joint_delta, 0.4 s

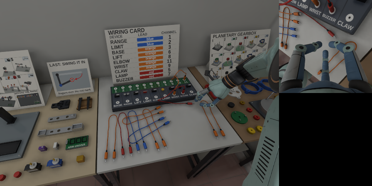R joints 37 25 94 39 65 39, 452 -199 73, 19 44 -88, -7 -89 -46, 22, tips 0 -19 146, 16 9 147, -16 9 147. Torso joints 146. Base. Camera 63 195 598, 68 -13 -72, -19 -98 0

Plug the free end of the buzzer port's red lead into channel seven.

R520524493566486672500t500500500i501501499m500500500
